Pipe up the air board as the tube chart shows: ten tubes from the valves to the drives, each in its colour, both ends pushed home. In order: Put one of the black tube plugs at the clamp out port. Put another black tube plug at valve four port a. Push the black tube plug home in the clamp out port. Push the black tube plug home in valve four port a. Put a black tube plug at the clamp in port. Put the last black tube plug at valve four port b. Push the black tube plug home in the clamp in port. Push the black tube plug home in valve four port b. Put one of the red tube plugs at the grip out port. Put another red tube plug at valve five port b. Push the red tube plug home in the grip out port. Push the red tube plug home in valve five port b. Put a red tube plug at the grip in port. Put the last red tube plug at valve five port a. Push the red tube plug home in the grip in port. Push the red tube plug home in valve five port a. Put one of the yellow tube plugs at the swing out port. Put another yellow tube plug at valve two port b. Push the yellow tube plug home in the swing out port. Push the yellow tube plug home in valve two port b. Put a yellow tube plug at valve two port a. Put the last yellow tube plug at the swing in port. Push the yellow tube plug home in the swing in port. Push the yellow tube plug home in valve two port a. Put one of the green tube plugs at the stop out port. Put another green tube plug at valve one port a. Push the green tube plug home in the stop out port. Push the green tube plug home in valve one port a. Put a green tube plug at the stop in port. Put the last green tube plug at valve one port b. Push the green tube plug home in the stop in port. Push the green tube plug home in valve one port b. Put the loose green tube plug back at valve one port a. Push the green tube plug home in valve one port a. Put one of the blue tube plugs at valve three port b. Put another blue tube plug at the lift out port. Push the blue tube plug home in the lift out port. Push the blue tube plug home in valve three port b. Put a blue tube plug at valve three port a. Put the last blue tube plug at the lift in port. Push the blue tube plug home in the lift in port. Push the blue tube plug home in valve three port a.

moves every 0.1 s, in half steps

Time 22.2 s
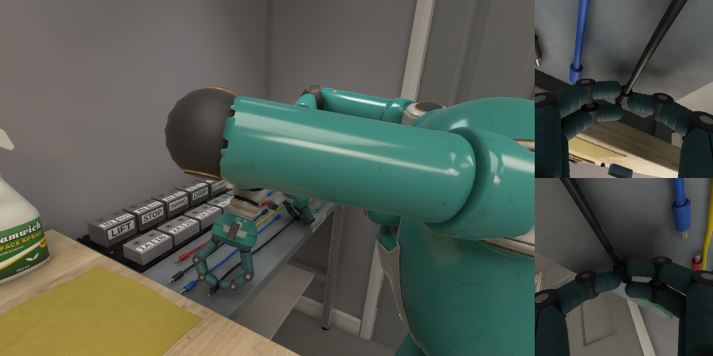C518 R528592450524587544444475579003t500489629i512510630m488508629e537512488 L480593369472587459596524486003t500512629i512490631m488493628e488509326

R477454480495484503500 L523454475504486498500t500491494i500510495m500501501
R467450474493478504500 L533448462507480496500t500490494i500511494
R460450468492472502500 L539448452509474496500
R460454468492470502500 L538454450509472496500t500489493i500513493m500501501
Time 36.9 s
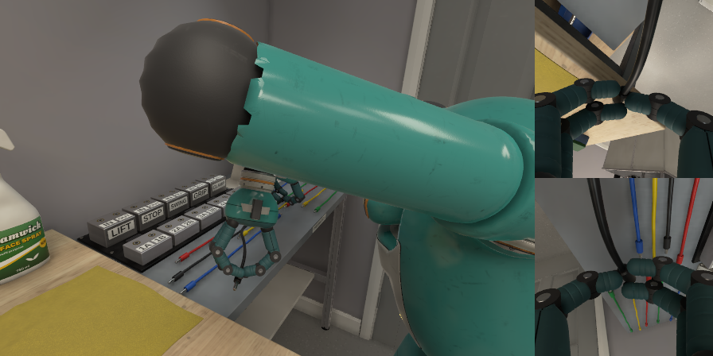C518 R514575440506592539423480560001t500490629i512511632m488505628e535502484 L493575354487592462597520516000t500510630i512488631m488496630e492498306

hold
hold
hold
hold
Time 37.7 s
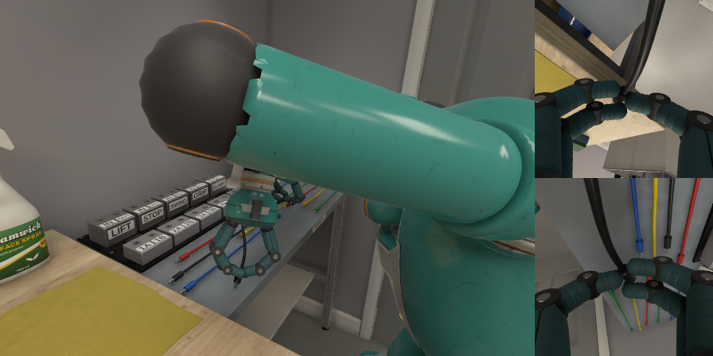C518 R515575440507592539423480560001t500490629i512511632m488505629e535502484 L493575355487592462597520516000t500510630i512488631m488496630e492498306

B503495475
B505493460
B506491447
B507489437
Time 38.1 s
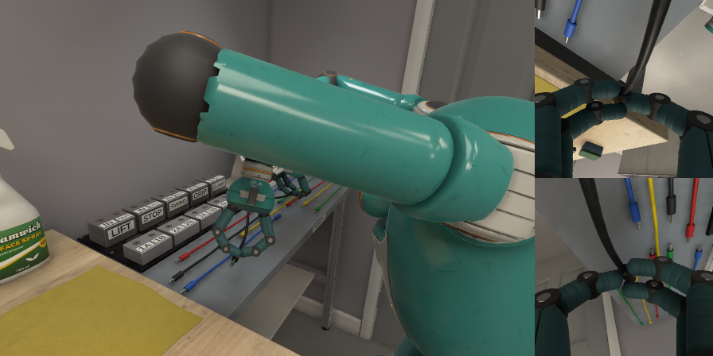C518 R523575454512592538431480570001t500490629i512511632m488505629e547502493 L490575372482592464598520503000t500510630i512488631m488496630e484498321

Ri500482487m500504504 B508487431
B508487428
B508487428
B508488432
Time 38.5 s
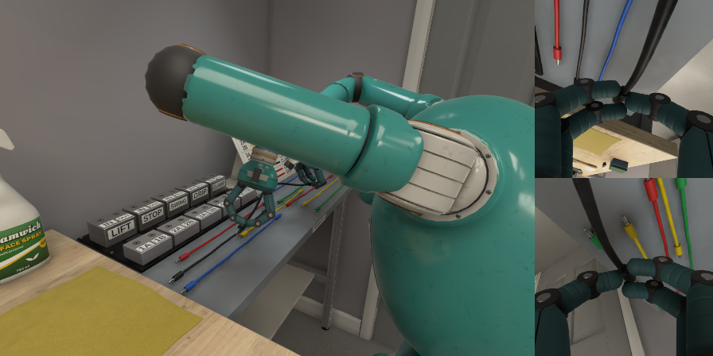C518 R538575473519592535446480582001t500490629i512511632m488505629e572502508 L490575399476592468597520484000t500510630i512488631m488496630e474498353

L501500499501500499500 B507489439
L500500500 B505491449
B504493461
B503495475
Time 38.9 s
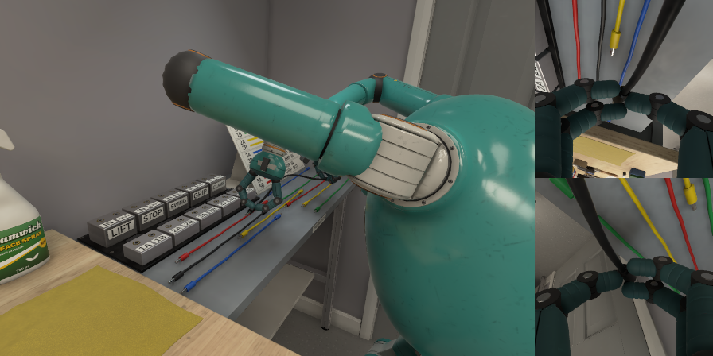C518 R554575486524592531460480590001t500490629i512511632m488505629e592502515 L495575421471592473593520469000t500510630i512488631m488496630e471498377

B501498489
hold
Ri500482486m500505505 L500500497
hold
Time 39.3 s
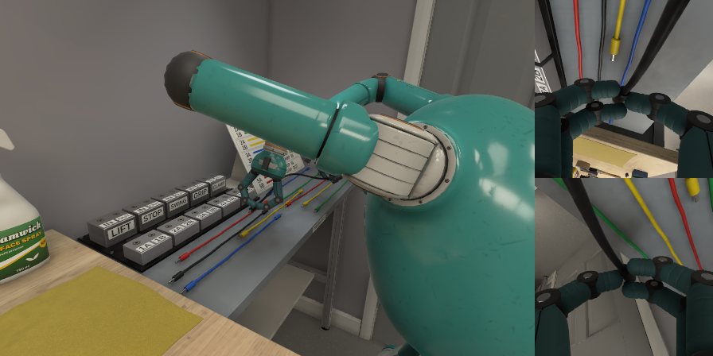C518 R555575486525592531461480590001t500490629i512511632m488505629e594502515 L495575422471592473593520468000t500510630i512488631m488496630e471498380

hold
hold
hold
hold
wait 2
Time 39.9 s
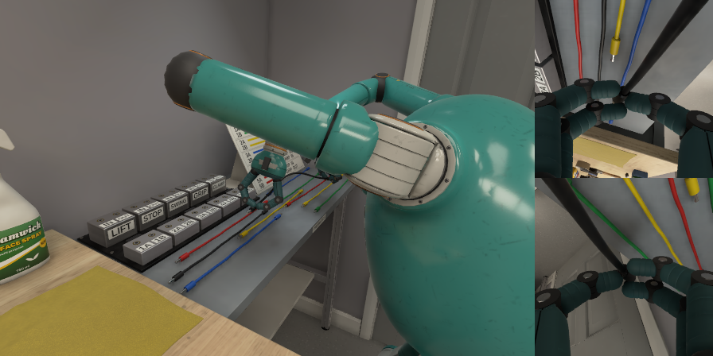C518 R555575487525592531461480590001t500490629i512511632m488505630e594502515 L495575422471592473593520468000t500510630i512488631m488496630e471498380

R491498499497502505500 L493498510504498498500
R482496497492502511500 L486494524511496495500
R467492494487504522500 L474490543519494491500
R455490491480508532500i500481485 L463486560526492487500
